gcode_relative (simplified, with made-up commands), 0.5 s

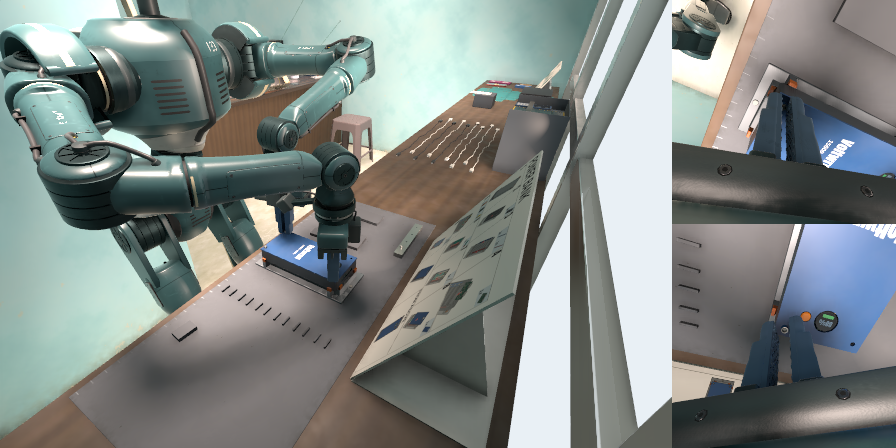R 518 -77 63, 0 0 -100, -49 87 0, 12. L 349 -9 61, 0 0 -100, 97 25 0, 6. Base. Camera 754 -465 462, -43 72 -54, 85 52 2

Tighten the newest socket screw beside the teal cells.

T1 G91 G1 X0.2 Y-0.2 Z0.2 A0.0 B0.0 C-40.6 S0.0
T2 G91 G1 X0.3 Y0.7 Z0.0 A0.0 B0.1 C41.0 S11.6
